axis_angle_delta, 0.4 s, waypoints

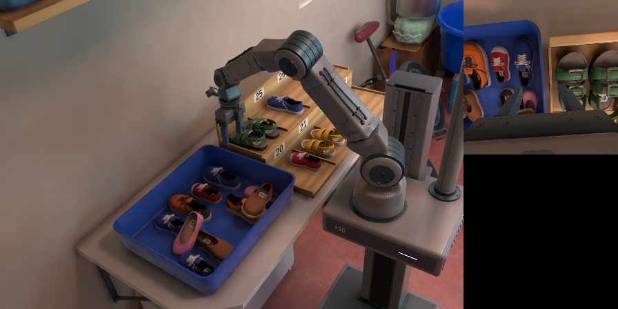R 65 -524 179, 6 -1 -100, -100 -1 -6, 69. Base. Camera 1026 307 1076, -59 -52 -61, -58 80 -12

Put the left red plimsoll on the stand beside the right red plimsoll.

position: 11.8 -2.0 -3.9; rotation: -0.12 0.85 -0.51 2.1
base: 0.0 0.0 0.0
